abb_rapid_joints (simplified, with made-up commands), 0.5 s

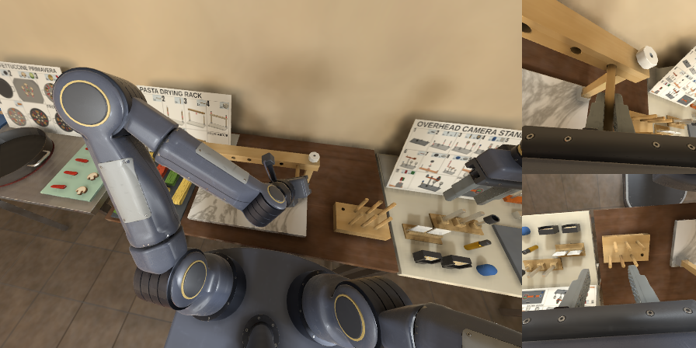R joints -16 -13 -25 97 -25 92 -10, 293 -391 369, 0 0 -100, 0 100 0, 52. L joints -2 35 61 136 70 -59 150, 360 -53 241, 70 -37 -61, 0 -86 52, 11. Torso joints 530. Base. Camera 42 10 732, 55 9 -83, 16 -99 0
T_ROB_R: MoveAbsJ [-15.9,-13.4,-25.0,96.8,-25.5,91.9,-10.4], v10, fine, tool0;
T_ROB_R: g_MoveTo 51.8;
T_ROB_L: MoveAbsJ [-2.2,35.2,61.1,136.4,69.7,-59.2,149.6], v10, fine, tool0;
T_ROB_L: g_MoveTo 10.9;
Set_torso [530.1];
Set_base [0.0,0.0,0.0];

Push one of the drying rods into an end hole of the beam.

T_ROB_L: MoveAbsJ [-1.6,35.5,60.3,135.7,68.4,-58.6,148.8], v20, fine, tool0;
T_ROB_L: g_MoveTo 29.9;
Set_base [0.0,0.1,0.0];
